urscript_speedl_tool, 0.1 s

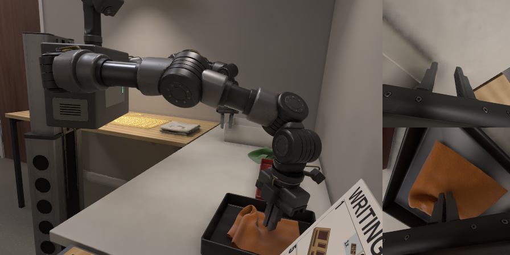R 207 346 543, -9 98 17, 46 19 -87, 4. L 202 281 1334, -1 100 0, -98 -1 -22, 34. Base. Camera 1161, 1 22 98, 100 -5 0

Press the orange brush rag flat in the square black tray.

speedl(in_tool([0.001, 0.005, 0.032, 0.00, 0.00, 0.00]), a=5) # right
rq_move(239) # right
speedl(in_tool([0.000, 0.000, 0.000, 0.00, 0.00, 0.00]), a=5) # left
rq_move(176) # left
set_base([0.000, 0.000, 0.00])
